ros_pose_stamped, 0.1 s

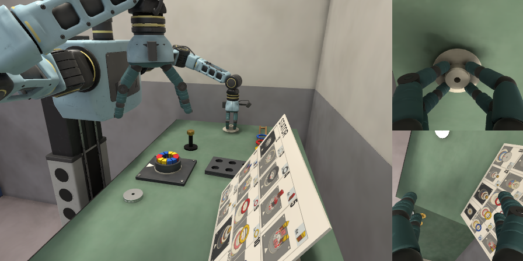R 341 -303 321, 0 0 -100, 88 47 0, 112, tips 19 -66 131, 19 66 131, -19 66 131, -19 -66 131. L 424 461 28, 0 0 -100, 9 -100 0, 21, tips 18 18 131, 19 -19 131, -19 -19 131, -19 18 131. Base. Camera 538 -751 451, -22 91 -35, 97 24 0
right_pose: {position: {x: 0.3414, y: -0.3030, z: 0.3210}, orientation: {x: 0.515, y: 0.857, z: 0.000, w: 0.001}}
right_gripper: {position: 0.1117}
right_thumb: {thumb_x: 0.0186, thumb_y: -0.0659, thumb_z: 0.1311}
right_index: {index_x: 0.0186, index_y: 0.0658, index_z: 0.1312}
right_middle: {middle_x: -0.0186, middle_y: 0.0658, middle_z: 0.1312}
right_ring: {ring_x: -0.0186, ring_y: -0.0658, ring_z: 0.1312}
left_pose: {position: {x: 0.4241, y: 0.4615, z: 0.0282}, orientation: {x: -0.999, y: -0.047, z: 0.002, w: 0.000}}
left_gripper: {position: 0.0207}
left_thumb: {thumb_x: 0.0183, thumb_y: 0.0182, thumb_z: 0.1306}
left_index: {index_x: 0.0186, index_y: -0.0187, index_z: 0.1310}
left_middle: {middle_x: -0.0186, middle_y: -0.0194, middle_z: 0.1309}
left_ring: {ring_x: -0.0186, ring_y: 0.0184, ring_z: 0.1312}
base: {forward: 0.0000, left: 0.0000, turn_left: 0.000}

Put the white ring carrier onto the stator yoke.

right_pose: {position: {x: 0.3414, y: -0.3031, z: 0.3209}, orientation: {x: 0.515, y: 0.857, z: 0.000, w: 0.000}}
right_thumb: {thumb_x: 0.0186, thumb_y: -0.0658, thumb_z: 0.1312}
right_index: {index_x: 0.0186, index_y: 0.0657, index_z: 0.1312}
right_middle: {middle_x: -0.0186, middle_y: 0.0657, middle_z: 0.1312}
right_ring: {ring_x: -0.0186, ring_y: -0.0657, ring_z: 0.1312}
left_pose: {position: {x: 0.4240, y: 0.4613, z: 0.0259}, orientation: {x: -0.999, y: -0.047, z: 0.001, w: 0.000}}
left_gripper: {position: 0.0197}
left_thumb: {thumb_x: 0.0183, thumb_y: 0.0172, thumb_z: 0.1310}
left_index: {index_x: 0.0186, index_y: -0.0159, index_z: 0.1309}
left_middle: {middle_x: -0.0186, middle_y: -0.0153, middle_z: 0.1299}
left_ring: {ring_x: -0.0186, ring_y: 0.0144, ring_z: 0.1298}
base: {forward: 0.0000, left: 0.0001, turn_left: 0.000}
